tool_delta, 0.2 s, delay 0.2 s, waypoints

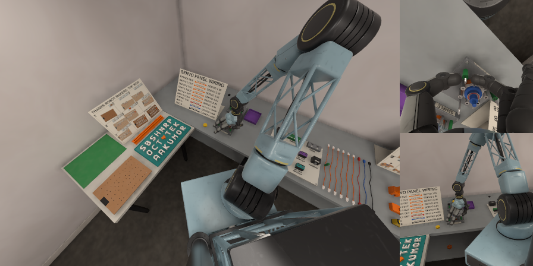R 234 819 595, 1 100 1, -100 1 -7, 17, tips 0 -22 158, 30 121 160, 0 19 160, -30 121 160. Base. Camera 871, 0 83 56, 100 0 0

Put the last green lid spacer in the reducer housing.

R501499481500500500501t500501500i500503497m500500500r500503497 B500500500
